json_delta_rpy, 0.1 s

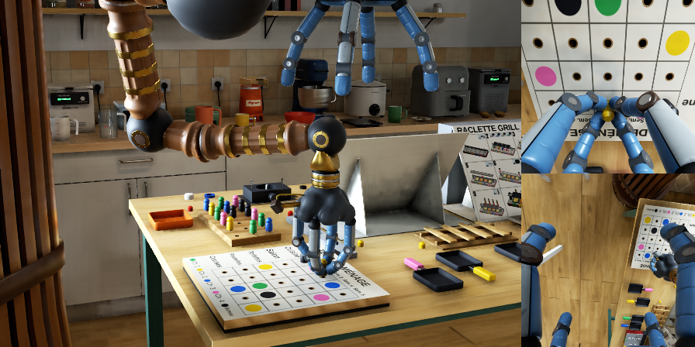R 581 92 477, 0 0 -100, 0 100 0, 195, tips 0 -110 179, 109 0 179, 0 109 179, -109 0 179. L 471 377 50, 0 0 -100, -99 11 0, 12, tips 0 15 177, 16 0 177, 0 -16 177, -16 0 177. Camera 748 -871 551, -31 92 -23, 95 32 0

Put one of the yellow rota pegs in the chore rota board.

{"left": {"position": {"x": 0.7, "y": -0.4, "z": -4.4}, "grip": 0.00, "index": {"index_x": 1.0, "index_y": 0.2, "index_z": 1.0}}}
